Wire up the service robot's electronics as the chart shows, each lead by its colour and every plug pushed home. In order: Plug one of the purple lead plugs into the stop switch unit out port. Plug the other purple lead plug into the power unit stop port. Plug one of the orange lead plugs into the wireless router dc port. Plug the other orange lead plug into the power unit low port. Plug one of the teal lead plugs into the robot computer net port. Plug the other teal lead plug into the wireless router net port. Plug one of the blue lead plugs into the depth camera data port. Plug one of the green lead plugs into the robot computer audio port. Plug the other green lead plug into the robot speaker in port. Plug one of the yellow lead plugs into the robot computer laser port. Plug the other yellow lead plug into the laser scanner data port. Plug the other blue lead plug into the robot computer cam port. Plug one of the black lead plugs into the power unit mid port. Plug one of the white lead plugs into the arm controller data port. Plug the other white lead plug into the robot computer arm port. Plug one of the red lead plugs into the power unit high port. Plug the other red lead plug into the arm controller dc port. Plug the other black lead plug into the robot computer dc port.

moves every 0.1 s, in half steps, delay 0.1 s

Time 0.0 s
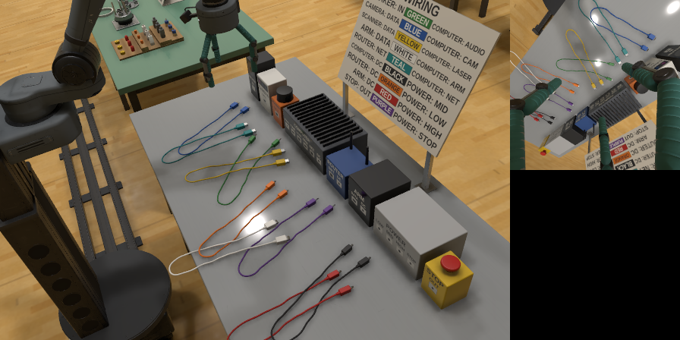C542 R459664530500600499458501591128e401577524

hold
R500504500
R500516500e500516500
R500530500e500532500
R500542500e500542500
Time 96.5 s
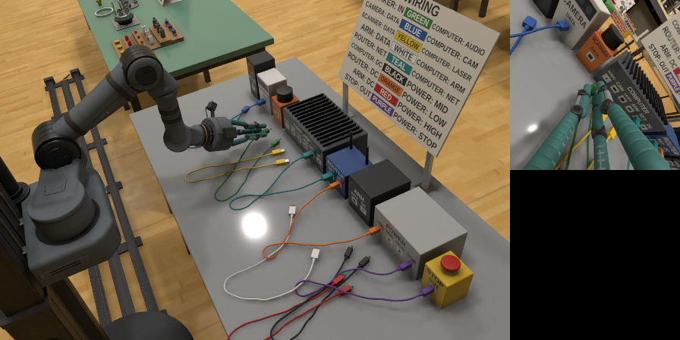C542 R475728546576542550535409523016e410638503

R533500504500524500500
R526500509
R516500505
hold
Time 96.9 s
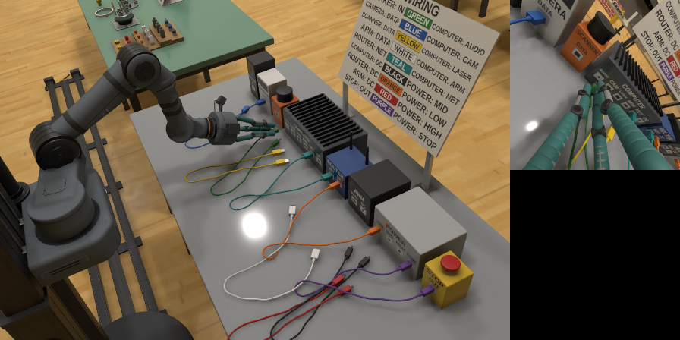C542 R481728547582542539538409517016e407640510

hold
hold
hold
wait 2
R506500505499502498500
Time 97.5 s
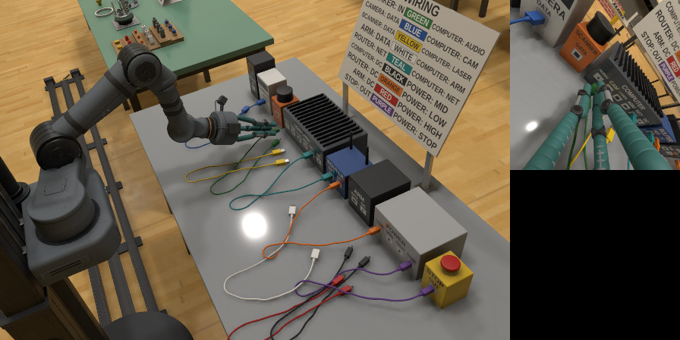C542 R481728547582542539538409518016e407640510

R513500508
R518500511
R518498509
R518498509500500500500
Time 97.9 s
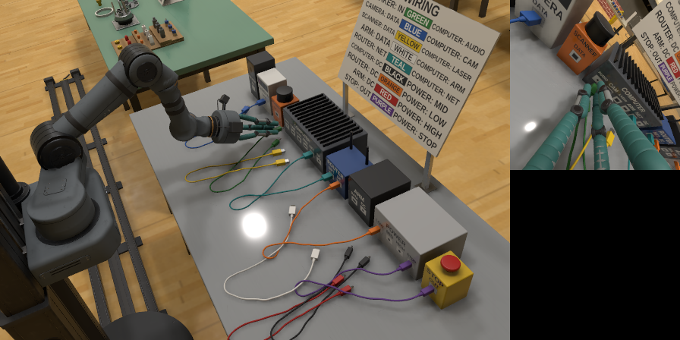C542 R484728548583541538537409518016e408641511

R517498507
R518500509
R522500510
R524500511
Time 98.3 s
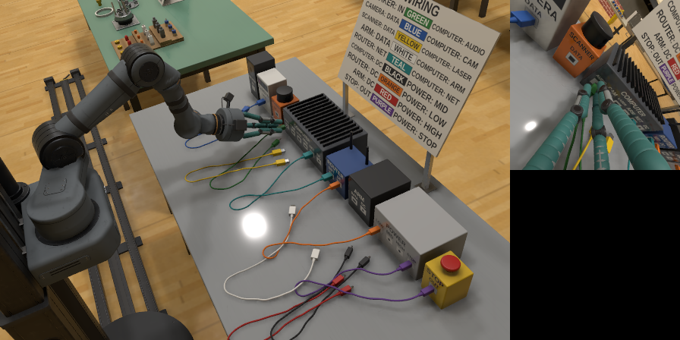C542 R487728550583542538538409518016e409641512

R527498513
R524498511
R518498509
R506498505
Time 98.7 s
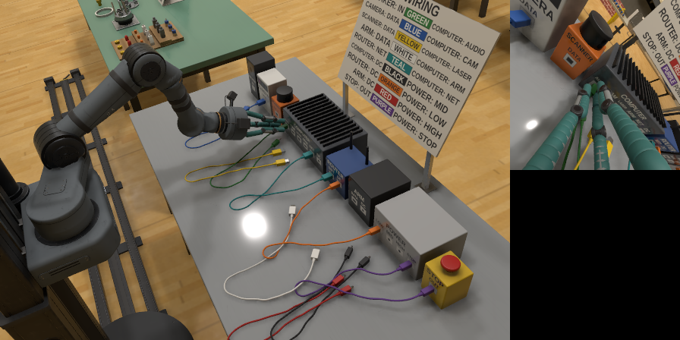C542 R488728550582543537539410518016e410641512

R496498499
hold
R495498497
hold
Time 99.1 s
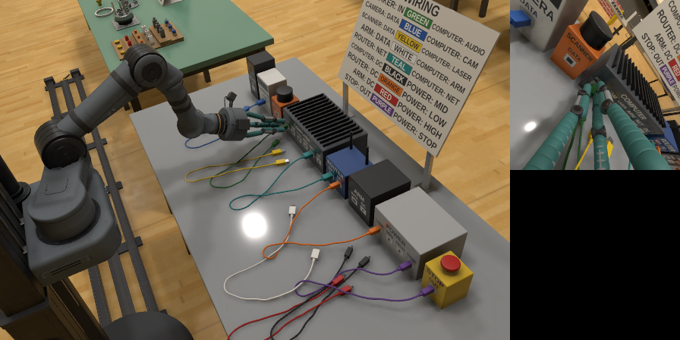C542 R488728550583542538538409518016e410642512

hold
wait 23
R500498500
hold
hold
